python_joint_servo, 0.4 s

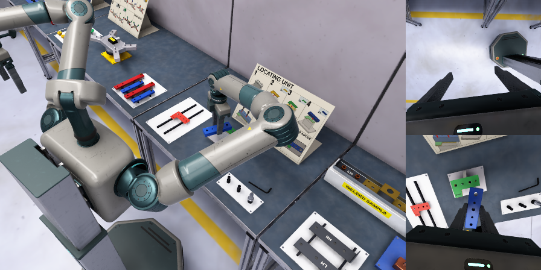R joints 120 35 -112 113 -68 77 102, 534 -152 147, 0 0 -100, -51 -86 0, 36. L joints 128 20 49 122 47 90 25, 78 571 316, 0 0 -100, 0 -100 0, 128. Torso joints 630. Base. Camera -199 -664 1069, 53 43 -73, 63 -78 0
right.servo_j([2.102, 0.606, -1.953, 1.978, -1.195, 1.350, 1.778])
right.gripper.move(0.036)
left.servo_j([2.234, 0.342, 0.850, 2.127, 0.816, 1.576, 0.438])
left.gripper.move(0.128)
torso.move(0.630)
base.move(0.000, 0.000, 0.000)

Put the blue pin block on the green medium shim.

right.servo_j([2.151, 0.553, -2.063, 1.814, -1.126, 1.312, 2.431])
right.gripper.move(0.025)
left.servo_j([2.234, 0.343, 0.851, 2.128, 0.817, 1.574, 0.437])
